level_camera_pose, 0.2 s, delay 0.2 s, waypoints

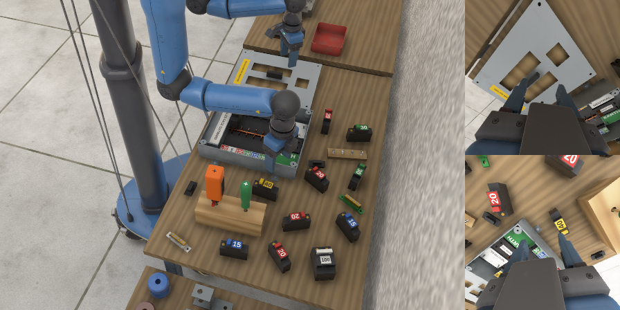R 131 979 778, 0 100 0, -70 0 -72, 62. L 198 978 1244, 0 100 0, 33 0 -95, 60. Base. Camera 1102, 0 78 63, 100 0 0
R533745445500600500430500428062 L550745561500600500533500405060 B500500500

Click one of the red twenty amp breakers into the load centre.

R540747422500600500406500465062 L550745561501600500533500406060
